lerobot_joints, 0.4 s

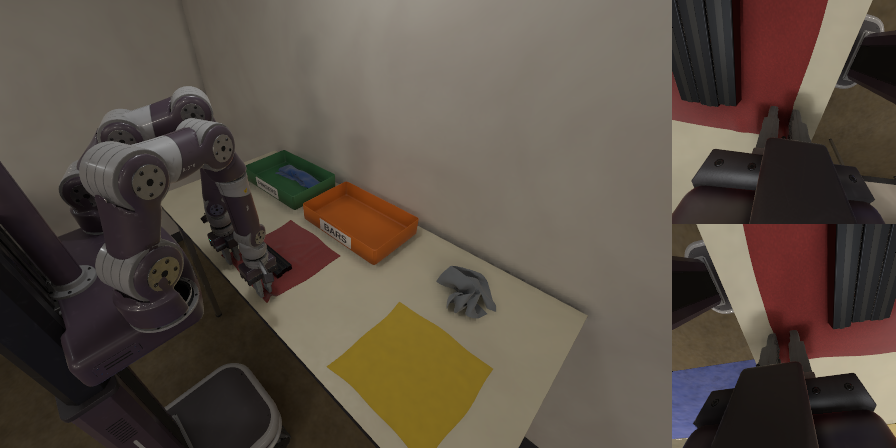R joints -21 17 67 92 3 5 -72, 304 -93 13, 0 0 -100, 100 0 0, 18. L joints -21 47 19 124 0 -10 -69, 305 97 13, 0 0 -100, -100 0 0, 18. Torso joints 805. Base. Camera 46 -713 760, 53 58 -62, 73 -69 -3
{"right_j1.pos": -21.3, "right_j2.pos": 16.7, "right_j3.pos": 66.9, "right_j4.pos": 92.0, "right_j5.pos": 3.0, "right_j6.pos": 4.5, "right_j7.pos": -71.6, "right_grip.pos": 19, "left_j1.pos": -20.5, "left_j2.pos": 47.1, "left_j3.pos": 19.2, "left_j4.pos": 124.0, "left_j5.pos": -0.3, "left_j6.pos": -10.0, "left_j7.pos": -69.1, "left_grip.pos": 20, "t1.pos": 805.3, "forward.pos": 0.0, "left.pos": 0.0, "turn_left.pos": 0.0}

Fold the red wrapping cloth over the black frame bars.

{"right_j1.pos": -20.8, "right_j2.pos": 17.6, "right_j3.pos": 66.6, "right_j4.pos": 90.9, "right_j5.pos": 2.9, "right_j6.pos": 5.0, "right_j7.pos": -72.1, "right_grip.pos": 9, "left_j1.pos": -20.1, "left_j2.pos": 47.8, "left_j3.pos": 18.9, "left_j4.pos": 122.9, "left_j5.pos": -0.6, "left_j6.pos": -9.3, "left_j7.pos": -69.3, "left_grip.pos": 9, "t1.pos": 804.7, "forward.pos": 0.0, "left.pos": 0.1, "turn_left.pos": 0.0}
